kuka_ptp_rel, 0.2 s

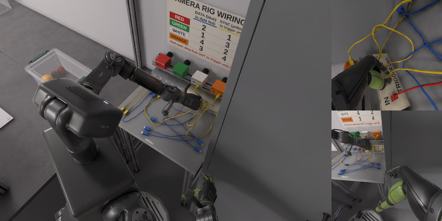R joints 54 82 -90 138 -143 21 -101, 312 -145 136, -14 61 -78, 98 22 0, 96, tips 15 -12 123, 21 106 124, 4 106 125, -13 107 122, -28 104 102. L joints 75 46 -110 87 7 -20 27, 609 224 53, 64 28 -72, -41 91 0, 0, tips 15 -36 124, 16 -57 126, 7 -45 63, -10 -43 55, -22 -42 51. Torso joints 469. Base. Camera 61 -356 1085, 30 50 -81, 85 -53 -1

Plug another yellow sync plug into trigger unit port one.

R: PTP_REL {A1 0.04, A2 -0.06, A3 -0.01, A4 -0.06, A5 0.10, A6 0.01, A7 -0.06}
L: PTP_REL {A1 0.18, A2 -0.36, A3 -0.19, A4 -0.91, A5 0.37, A6 0.62, A7 -0.13}
L: GRIP(0.5)
